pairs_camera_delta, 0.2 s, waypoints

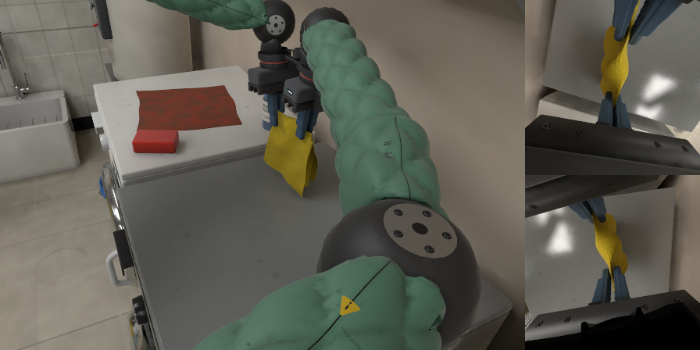R 87 -90 826, -10 74 67, 85 -29 45, 8. L 32 -126 899, 5 88 48, -85 29 -45, 4. Camera 560, 3 -82 -58

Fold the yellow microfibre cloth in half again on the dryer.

R: position x=+0 y=+0 z=+0 grip=-1 | L: position x=+0 y=+0 z=+0 grip=-4
